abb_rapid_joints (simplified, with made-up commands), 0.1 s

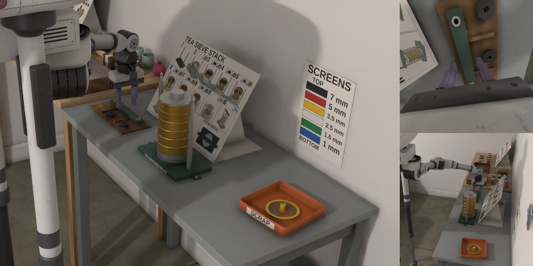R joints -78 82 100 63 93 78 106, 682 457 48, -1 0 -100, -100 5 1, 46. Torso joints 684. Base. Camera -330 -1236 959, 55 70 -46, 80 -60 5
MoveAbsJ [-77.8,82.1,99.6,63.2,93.0,78.2,106.4], v10, fine, tool0;
g_MoveTo 45.9;
Set_torso [683.5];
Set_base [0.0,0.0,0.0];

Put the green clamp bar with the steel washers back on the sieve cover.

MoveAbsJ [-77.5,81.0,100.2,62.6,93.5,77.2,106.6], v150, fine, tool0;
Set_base [-0.1,-0.2,0.0];
